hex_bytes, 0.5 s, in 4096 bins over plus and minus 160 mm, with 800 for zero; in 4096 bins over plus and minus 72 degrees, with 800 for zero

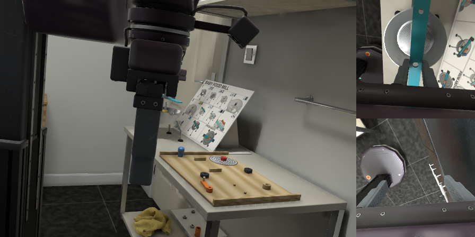R -22 110 357, 0 100 0, 3 0 -100, 110. L -13 171 1421, 0 100 -1, 91 0 42, 23. Base. Camera 360, 2 18 98, 99 -13 0

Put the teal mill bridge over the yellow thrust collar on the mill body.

8008008008008008000009297D782D800800800DAF800800800
